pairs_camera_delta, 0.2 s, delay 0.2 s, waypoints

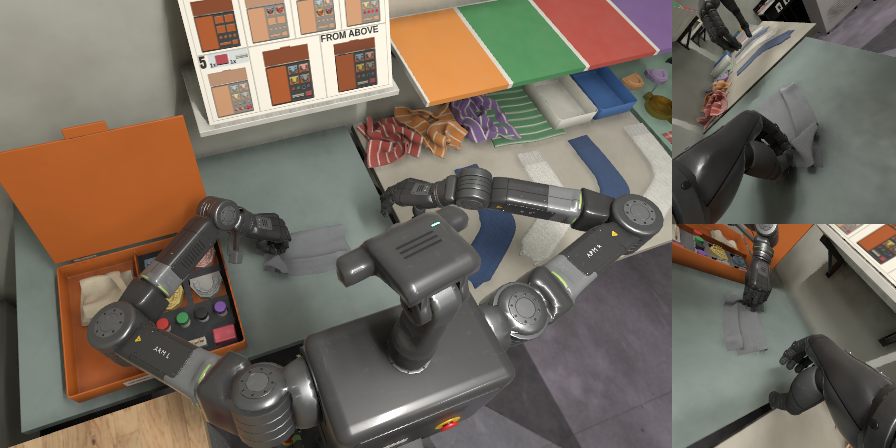R 151 -17 1146, -17 47 87, -89 -45 7, 45, tips 15 17 125, 21 77 125, 4 77 125, -13 78 122, -28 79 109. L -156 67 1203, -3 51 86, -97 20 -15, 0, tips 16 -42 122, 20 -57 125, 4 -55 124, -12 -53 122, -28 -55 109. Base. Camera 1901, 7 -51 -86

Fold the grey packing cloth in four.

R: position x=+0 y=+1 z=+0 rotation rx=-0.2 ry=+0.3 rz=+0.3 grip=-1 thumb thumb_x=+0 thumb_y=+0 thumb_z=+0 index index_x=+0 index_y=+0 index_z=+0 middle middle_x=+0 middle_y=+0 middle_z=+0 ring ring_x=+0 ring_y=+0 ring_z=+0 little little_x=+0 little_y=+0 little_z=+0 | L: position x=+0 y=-3 z=-5 rotation rx=+0.2 ry=-0.3 rz=-0.7 thumb thumb_x=+1 thumb_y=-10 thumb_z=-4 index index_x=+0 index_y=+7 index_z=-2 middle middle_x=+0 middle_y=+2 middle_z=-1 ring ring_x=+0 ring_y=+0 ring_z=+0 little little_x=+0 little_y=+0 little_z=+0 | base forward=-1 left=+0 turn_left=+0.0
